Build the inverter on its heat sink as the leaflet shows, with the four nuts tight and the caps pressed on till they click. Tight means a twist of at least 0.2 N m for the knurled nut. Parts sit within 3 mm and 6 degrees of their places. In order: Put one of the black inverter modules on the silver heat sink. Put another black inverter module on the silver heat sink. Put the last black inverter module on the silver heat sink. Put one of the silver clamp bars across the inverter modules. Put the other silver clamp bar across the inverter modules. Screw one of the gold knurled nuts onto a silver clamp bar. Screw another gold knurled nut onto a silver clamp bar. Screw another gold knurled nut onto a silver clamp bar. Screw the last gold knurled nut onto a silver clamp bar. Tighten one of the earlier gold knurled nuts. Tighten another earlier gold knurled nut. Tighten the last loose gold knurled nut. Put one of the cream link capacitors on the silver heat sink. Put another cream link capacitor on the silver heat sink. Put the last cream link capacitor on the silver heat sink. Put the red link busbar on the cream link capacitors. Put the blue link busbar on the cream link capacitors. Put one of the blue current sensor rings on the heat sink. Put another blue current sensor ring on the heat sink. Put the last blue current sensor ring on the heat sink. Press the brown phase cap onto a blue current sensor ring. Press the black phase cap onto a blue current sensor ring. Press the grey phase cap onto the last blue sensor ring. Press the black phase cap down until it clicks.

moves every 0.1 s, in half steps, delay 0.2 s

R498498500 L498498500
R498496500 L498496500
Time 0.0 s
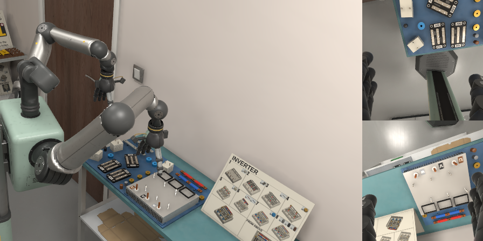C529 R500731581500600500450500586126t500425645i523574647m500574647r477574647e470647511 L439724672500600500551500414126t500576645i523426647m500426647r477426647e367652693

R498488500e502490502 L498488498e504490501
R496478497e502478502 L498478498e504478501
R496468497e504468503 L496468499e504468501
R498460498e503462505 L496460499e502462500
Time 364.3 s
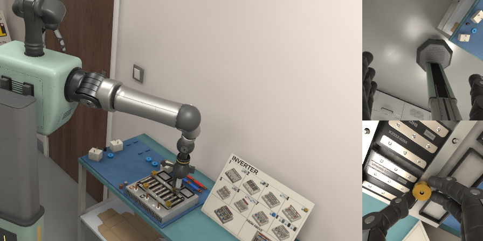C529 R535784609500600500515500599018t500480645i523514646m500516647r477598634e525663553 L368670701499600500594500467126t500576645i523426647m500426647r477426647e300598671

R498498498500508498500i500495500
R496498497500524498500t500505498i500497499m500497499
R497498495500536500500t500514495i500491496m500489497r500502498
R497498495500540500500t500522491i500486493m500483494r500499501
R497496495500540500500t500518492i500488494m500487495r500496503
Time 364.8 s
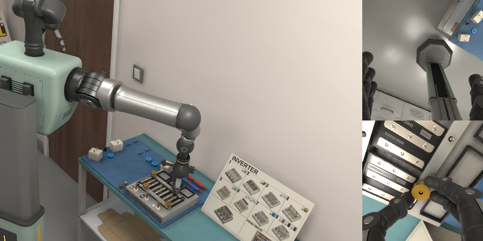C529 R535784608500600500527500596017t500481645i523511647m500516646r477598634e525663553 L368670701499600500594500467126t500576645i523426647m500426647r477426647e300598671

R497496495500540498500t500516493r500495503
R496496497500540498500t500517492i500488494m500487494r500495503
R496496497500540500500t500519491i500486494m500485494r500493504
R496496497500532500500t500521490i500485493m500483493r500493504
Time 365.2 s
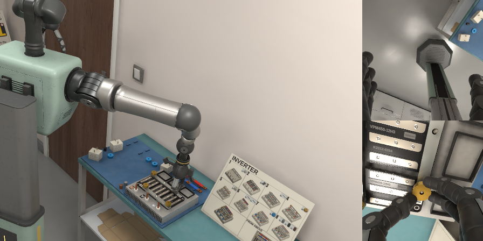C529 R535784607500600500555500584013t500484644i523509645m500514646r477592638e525662552 L368670701499600500594500467126t500576645i523426647m500426647r477426647e300598671

R498496498500516500500t500522489i500484492m500482492r500493504
R498496500r500493504
Rr500493503
hold
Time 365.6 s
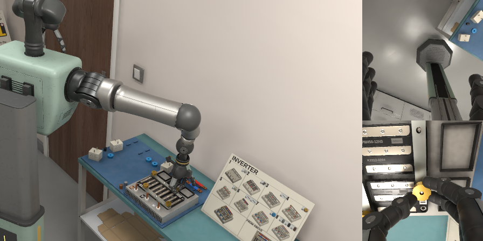C529 R534784607500600500569500573012t500484644i523509645m500514646r477584642e525662552 L368670701499600500594500467126t500576645i523426647m500426647r477426647e300598671

R498496500500508498500
R496496497500522498500
R496496497500532500500
R496496497500532500500
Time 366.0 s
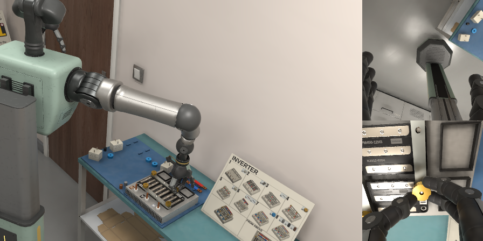C529 R534784607500600500572500570012t500484644i523509645m500514646r477578645e525662552 L368670701499600500594500467126t500576645i523426647m500426647r477426647e300598671

R496496497500526500500
hold
hold
hold
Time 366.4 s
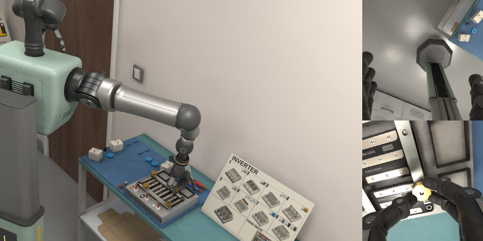C529 R534784607500600500584500554012t500484644i523509645m500514646r477578645e525662552 L368670701499600500594500467126t500576645i523426647m500426647r477426647e300598671

Rt500512495i500492496m500490496
Rt500499500i500499500m500499500
Ri500501500m500501500
hold
Rt500500499i500501500m500500499
Ri500502500m500501500r500502499
Rt500496500i500507500m500504500r500503499
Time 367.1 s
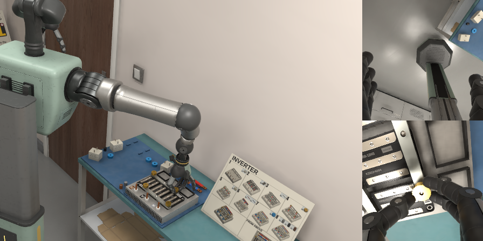C529 R534784607500600500584500554018t500481644i523510645m500516646r477578645e525662552 L368670701499600500594500467126t500576645i523426647m500426647r477426647e300598671

Rt500495500i500512500m500506500r500513493
Rt500494500i500513500m500504500r500517490
Rt500497501i500507501r500516490
Rt500500501i500502501m500500501r500512492
Ri500499501r500507494
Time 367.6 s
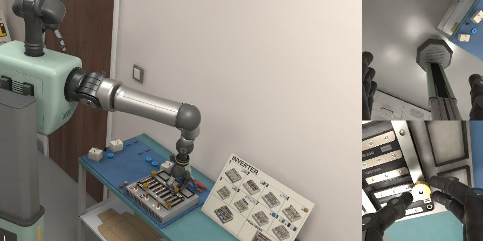C529 R534784607500600500585500553027t500476644i523522646m500521646r477592637e525662552 L368670701499600500594500467126t500576645i523426647m500426647r477426647e300598671

Rr500504497
R496496499t500501500r500503497
R496490499r500503498
R498482500500498500500r500504497
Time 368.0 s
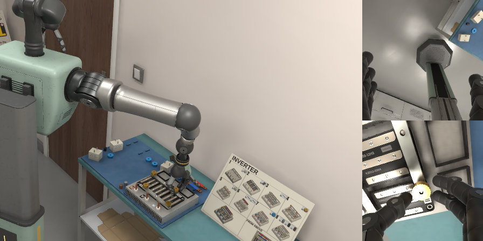C529 R534784607500600500585500553027t500476645i523522647m500521647r477599632e525662552 L368670701499600500594500467126t500576645i523426647m500426647r477426647e300598671

R496474499500488500500t500498500i500502500m500502500r500502498
R490468498500472500500
R484472499500452500500r500501499
R480482500500432500500
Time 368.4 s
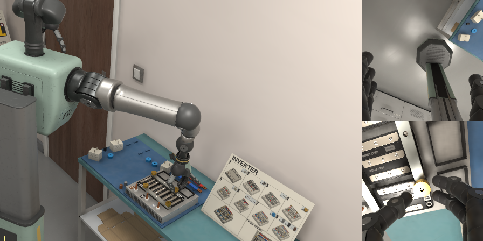C529 R534780607500600500581500559028t500476645i523523647m500522647r477602630e524659550 L368670701499600500594500467126t500576645i523426647m500426647r477426647e300598671

R473488501500416500500
R471492500500408500500
R471494500500406502500
R473494501500408502500
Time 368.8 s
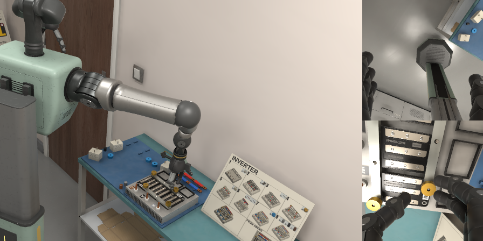C529 R529776607501600500538500593030t500475645i523524647m500523647r477601630e524657549 L368670701499600500594500467126t500576645i523426647m500426647r477426647e300598671

R473494501500406500500
R471494500500406500500
R471494500500406502500e501506496
R473494501500408502500
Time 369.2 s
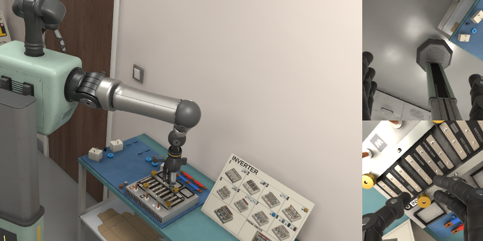C529 R523775607501600500467500594031t500475645i523524647m500523647r477601630e524657549 L368670701499600500594500467126t500576645i523426647m500426647r477426647e300598671

R471494502500404500500
R471494500500406500500
R471496500500408502500
R471498500500404502500
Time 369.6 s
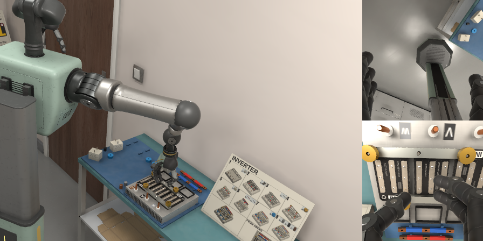C529 R518775608500600500413500550031t500475645i523524647m500523647r477601630e524658549 L368670701499600500594500467126t500576645i523426647m500426647r477426647e300598670

R473498501500406500500
R471500500500406500500
R471500500500406502500
R473500501502406502500
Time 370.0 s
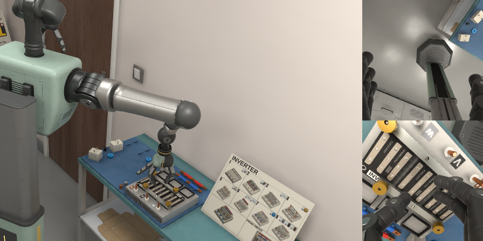C529 R512774608500600500402500480031t500475645i523524647m500523647r477601630e524658550 L368670701499600500594500467126t500576645i523426647m500426647r477426647e300598671

R471500500502406500500
R471500500500406500500
R471500500500404500500
R473500501500406500500
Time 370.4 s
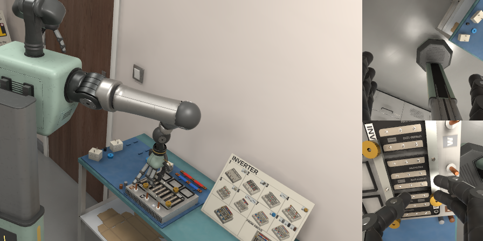C529 R506775608500600500439500421031t500475645i523524647m500523647r477601630e525660551 L368670701499600500594500467126t500576645i523426647m500426647r477426647e300598671

R471500500500408500500
R471502500500408502500
R473502501500412502500
R477504502500422500500
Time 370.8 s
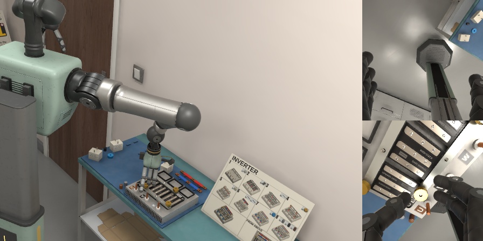C529 R501775609500600500506500400031t500475645i523524647m500523647r477601630e525662553 L368670701499600500594500467126t500576645i523426647m500426647r477426647e300598671

R482506500500442500500
R488506498500464500500
R492504498500482500500
hold
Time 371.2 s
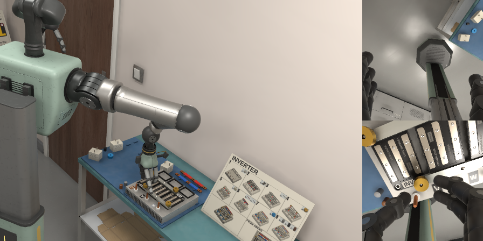C529 R497777609500600499555500417031t500475645i523524647m500523647r477601630e525665554 L368670701499600500594500467126t500576645i523426647m500426647r477426647e300598671

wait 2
R498498498
hold
R498500498
hold
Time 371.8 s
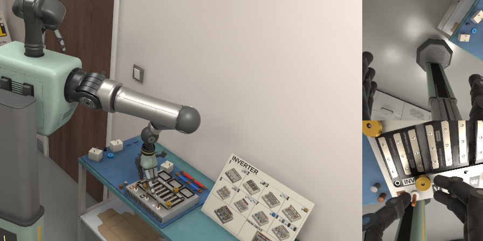C529 R496777609500600499559500420031t500475645i523524647m500523647r477601630e525665554 L368670701499600500594500467126t500576645i523426647m500426647r477426647e300598670

hold
hold
R498508498t500502499i500499499m500498499r500501499
R499516496t500506499i500496499m500495499r500500499
R497520495t500502500i500499500m500499500r500501499
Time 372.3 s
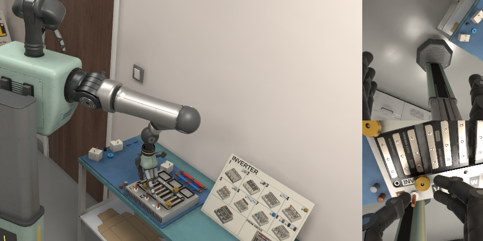C529 R496778609500600499559500419030t500475645i523524647m500523647r477601630e525666554 L368670701499600500594500467126t500576645i523426647m500426647r477426647e300598670

R498520498t500505499i500497500m500497500r500501499
R498518498t500499500i500500501m500501500r500504496
R496516497m500501500
hold
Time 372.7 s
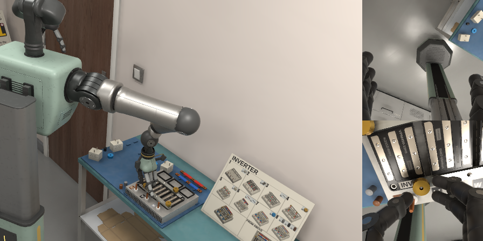C529 R496782609500600499559500419023t500479644i523521646m500520646r477599632e525668555 L368670701499600500594500467126t500576645i523426647m500426647r477426647e300598670

R498502500
hold
Rt500503500i500496499m500497500r500503497
Rt500504500i500494499m500495500
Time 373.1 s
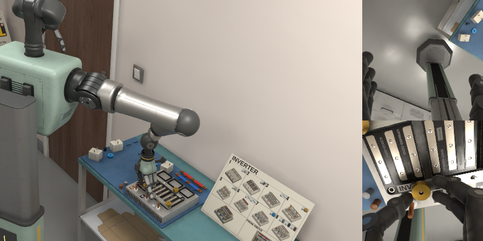C529 R496784609500600499559500419026t500477645i523522647m500521646r477599632e525669556 L368670701499600500594500467126t500576645i523426647m500426647r477426647e300598670

Ri500494500
Rt500504500i500496500m500495500
Rt500504500i500496500m500495500
Rt500499500i500495500m500495500
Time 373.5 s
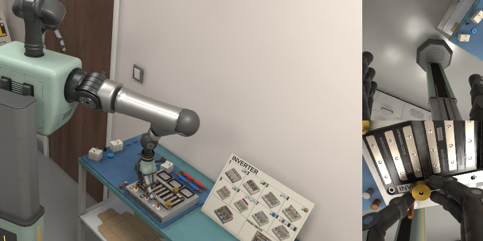C529 R496784609500600499559500419018t500481645i523516647m500516646r477598633e525669556 L368670701499600500594500467126t500576645i523426647m500426647r477426647e300598670

Ri500495500m500501500
Rt500501500i500499500m500499500
R498498500t500512496i500494497m500492497r500503498
Rt500519492i500489494m500485494r500499501
Rt500517493i500490495m500487495r500495504
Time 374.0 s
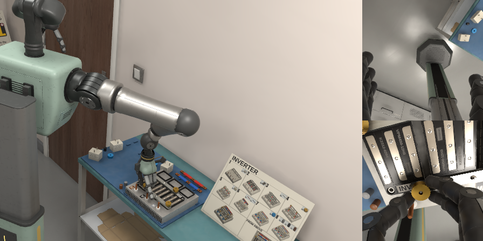C529 R496784609500600499559500419015t500481645i523512647m500514647r477599633e525669556 L368670701499600500594500467126t500576645i523426647m500426647r477426647e300598670

Rt500517492i500488495m500486494r500493506
Rt500517493r500493505
Rr500494504
hold
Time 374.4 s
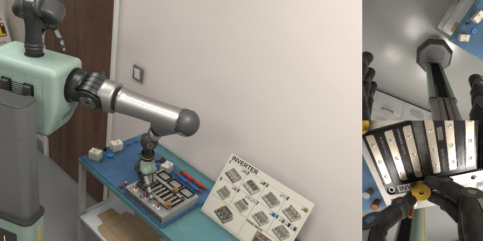C529 R496784609500600499559500419012t500484644i523511646m500513646r477592638e525669556 L368670701499600500594500467126t500576645i523426647m500426647r477426647e300598670

R498496500502508500500t500520491i500486494m500484493
R498496502502524500500t500522489i500484493m500482492
R498498502500536498500t500523488i500483492m500481491
R496498501500540498500t500521490i500485493m500482492r500503498
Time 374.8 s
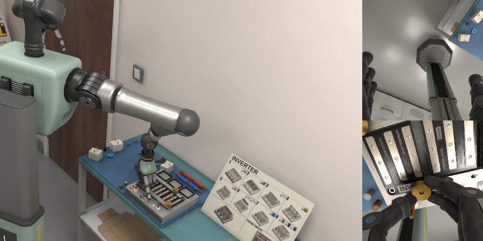C529 R496784609499600500552500415011t500484644i523511646m500513646r477585642e525669555 L368670701499600500594500467126t500576645i523426647m500426647r477426647e300598670

R498496502500540500500t500522489i500485493
R498496502500540500500t500523489i500484493m500480491
R498496502500540498500
R498496502500540498500
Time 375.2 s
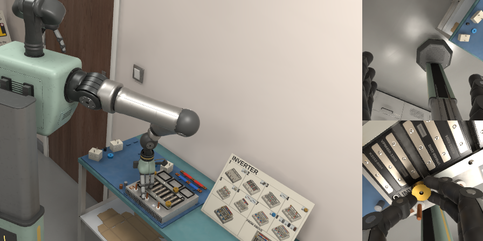C529 R496784610500600500525500403011t500484644i523511645m500513646r477585643e525670556 L368670701499600500594500467126t500576645i523426647m500426647r477426647e300598670

R498496502500530500500
R500496500500516500500
hold
Ri500483492m500482492
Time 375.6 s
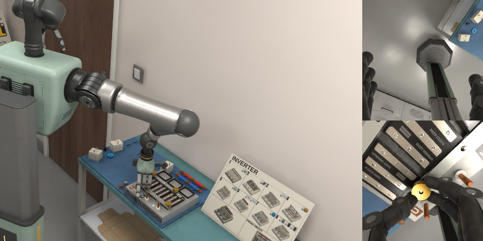C529 R495784610500600500503500400009t500485644i523511646m500512646r477585643e525670556 L368670701499600500594500467126t500576645i523426647m500426647r477426647e300598670

hold
R502498500502508500500
R502498500502524498500
R502496502500534498500
R502496502500538500500
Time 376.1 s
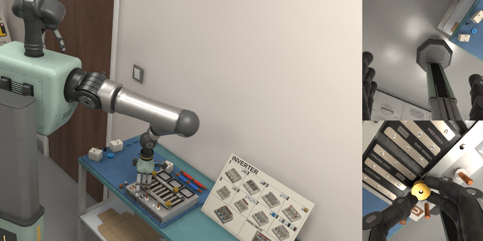C529 R495784610499600500498500400008t500485644i523511646m500511646r477585643e525670556 L368670701500600500594500467126t500576645i523426647m500426647r477426647e300598671

R504498503500538500500i500482491m500484492
R504498501500540498500
R504496501500530498500
R502496498500514500500
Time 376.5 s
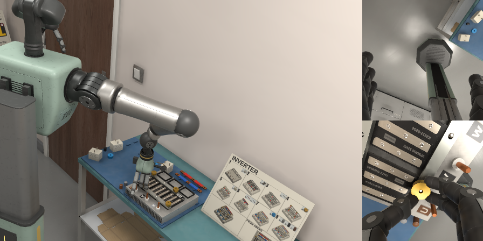C529 R495784611499600500470500405007t500486644i523511646m500510646r477585643e525671557 L368670701500600500594500467126t500576645i523426647m500426647r477426647e300598671

hold
hold
Rt500511495i500490496m500492497r500502499
Rt500499500i500499500m500499500r500501500
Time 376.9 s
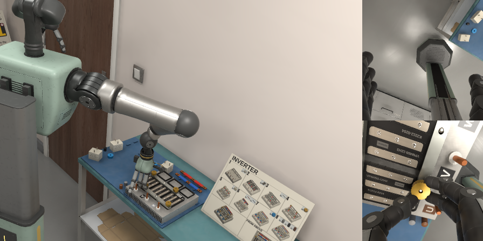C529 R495784611499600500461500408007t500486644i523511646m500510645r477585643e525671557 L368670701499600500594500467126t500576645i523426647m500426647r477426647e300598670

Ri500501500m500501500
hold
Rt500500499i500501499m500500499r500499500
Ri500501499m500501499r500500501
Rt500495500i500506500m500505500r500503498
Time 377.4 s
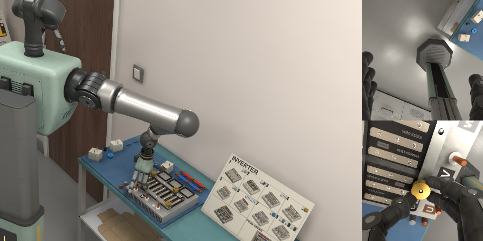C529 R495784611499600500460500408012t500483644i523514646m500513646r477585642e525671557 L368670701500600500594500467126t500576645i523426647m500426647r477426647e300598671

Rt500492500i500508500m500509500r500510493
Rt500491501m500509500r500511492
Rt500495501m500505501r500511492
R496500497500478500500t500499501i500501501m500501501
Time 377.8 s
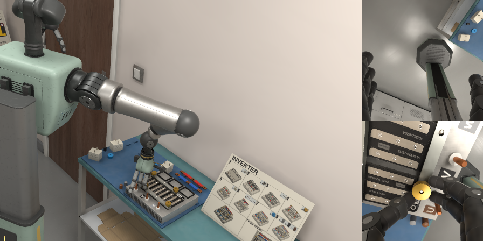C529 R496784611500600500460500408023t500478644i523520646m500519646r477587641e526671557 L368670701499600500594500467126t500576645i523426647m500426647r477426647e300598671

R495500493500442500500t500502500r500509492
R496498491500418500500t500502500m500499500
R498498491500410500500r500508493
R500498492500410500500r500506495
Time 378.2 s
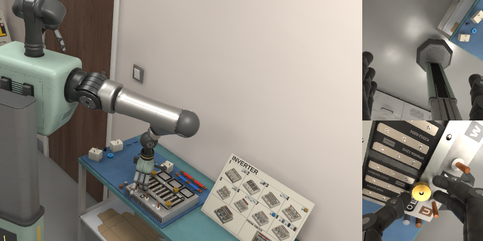C529 R496784610500600500488500401028t500476645i523522647m500522647r477596635e525670556 L368670701499600500594500467126t500576645i523426647m500426647r477426647e300598671

R502498492500408500500r500505495
R501498494502430500500t500503500i500496500m500496500
R501498496502468500500t500505500i500494500m500494500
R499498496500492500500i500494500
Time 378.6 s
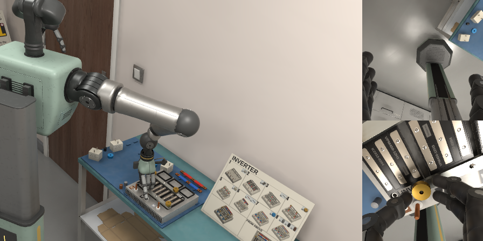C529 R496784609500600500553500415027t500477645i523522647m500522647r477600632e525669555 L368670701499600500594500467126t500576645i523426647m500426647r477426647e300598670

Rt500505500i500494500m500494500
Rt500505500i500494500m500494500
R498498500t500499500i500494500m500494500
R498498500500510500500t500499500i500494499m500499499
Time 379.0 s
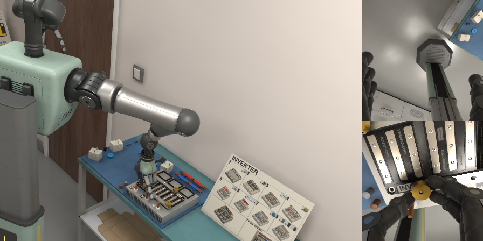C529 R496784609500600500560500420017t500481645i523515647m500515647r477598633e525669555 L368670701499600500594500467126t500576645i523426647m500426647r477426647e300598670

R498498502500526500500t500510496i500493496m500492496r500503497
R495500503500536500500t500521491i500487493m500485493r500501500
R495498503500540500500t500525488i500484492m500481492r500497502
R495496503500540500500t500518492i500488495m500486494r500495504
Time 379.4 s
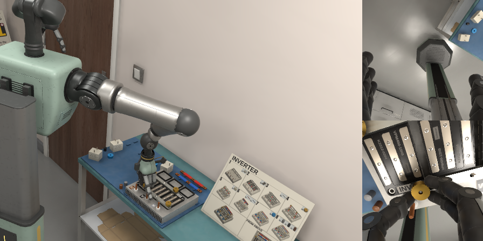C529 R496784609500600500549500413013t500482645i523511646m500513646r477598634e525669555 L368670701499600500594500467126t500576645i523426647m500426647r477426647e300598671

R496498501500540498500t500518492i500487495m500484494r500494505
R498498502500540498500t500520491i500485494m500482493r500493505
R499496504500540500500t500522489i500482492m500482492r500495503
R501496504500532500500t500523488i500481490r500497502
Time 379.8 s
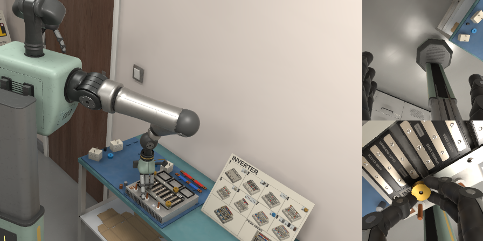C529 R495784609500600500521500402009t500485644i523511646m500511646r477593637e525670556 L368670701499600500594500467126t500576645i523426647m500426647r477426647e300598671

Ri500480490r500496502
R502498500500504498500r500495503
hold
Rt500522489r500496502
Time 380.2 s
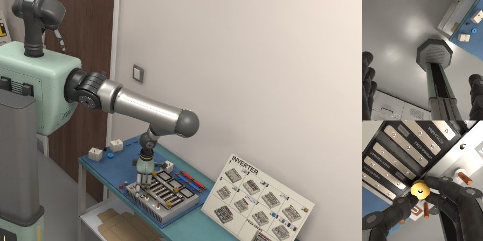C529 R495784610499600499504499400006t500486644i523511646m500510646r477587641e525671556 L368670701499600500594500467126t500576645i523426647m500426647r477426647e300598671

Rt500511495i500490496m500492497r500499500
Rt500500499i500499500m500500501r500502499
Rt500499500i500501500m500501500
hold
R502498500t500500499i500501500m500500499
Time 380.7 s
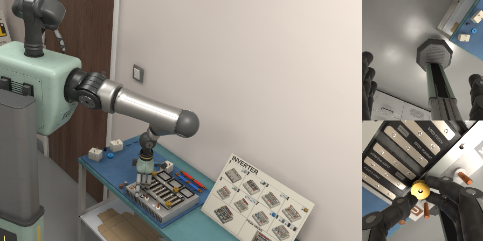C529 R495784610500600499503499400010t500484644i523513647m500512647r477585642e525671556 L368670701499600500594500467126t500576645i523426647m500426647r477426647e300598671

Rt500499500m500500499
Rt500496500i500504499m500504499r500501499
Rt500492501i500509500m500509500r500509494
Rt500491500i500510499m500510500r500511493
Rt500494501i500505500m500508501r500511492
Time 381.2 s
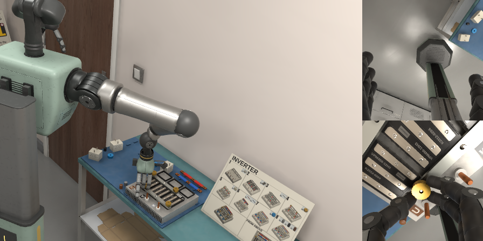C529 R495784610500600500503500400016t500481644i523516646m500515646r477586641e525671556 L368670701499600500594500467126t500576645i523426647m500426647r477426647e300598671

R499498496502482500500t500499500i500501500m500502500r500507494
R499498494502450500500t500502501m500499501
R500498492500426500500r500503498
R501498494500420500500i500499500m500499500
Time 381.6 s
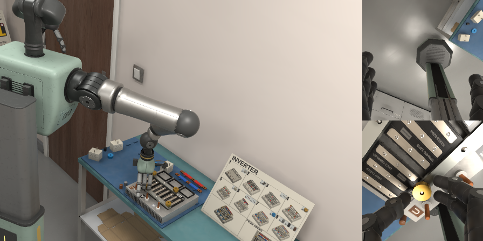C529 R496784610500600500514500401030t500475645i523522646m500523646r477596635e525669556 L368670701499600500594500467126t500576645i523426647m500426647r477426647e300598671

R501498496500440500500t500502500i500497500m500498500r500506494
R501498496500472500500t500505500i500496500m500494500
R498498498t500506500i500496500m500495500
Rt500506500i500496500m500495500
